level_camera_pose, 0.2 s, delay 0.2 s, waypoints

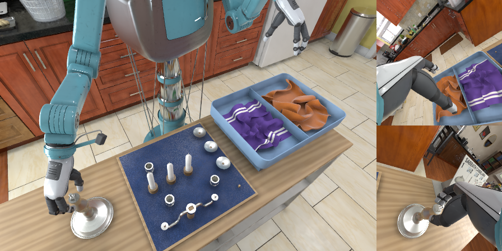R -296 553 221, -1 100 1, -21 0 -98, 37, tips 15 21 124, 25 73 125, 6 73 125. L 316 341 659, 0 100 0, -69 0 72, 96, tips 15 12 123, 21 -106 124, 4 -106 125. Base. Camera 713, 1 75 66, 100 -2 0
R426638305499600501479500402037t500500500i500500500m500500500 L579585415500600500431500572096t500500500i500500500m500500500 B500500500

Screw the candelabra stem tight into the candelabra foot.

R426638305500600500563500423023t500506500i499489501m500493500 L579585415500600500430500572096
